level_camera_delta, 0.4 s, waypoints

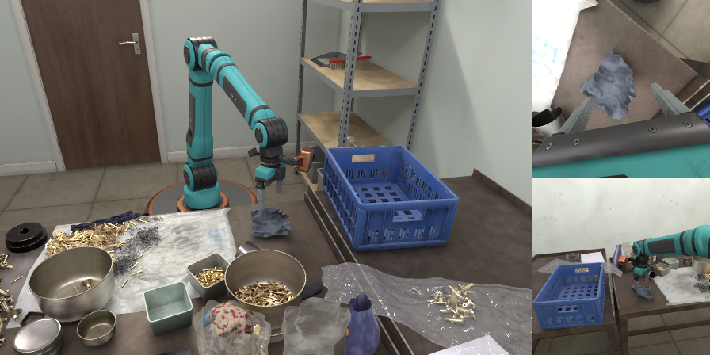R 18 655 1082, 0 100 0, 54 1 84, 100. Camera 1511, 0 47 88, 100 -1 0

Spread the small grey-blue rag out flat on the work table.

R503509487501505499460
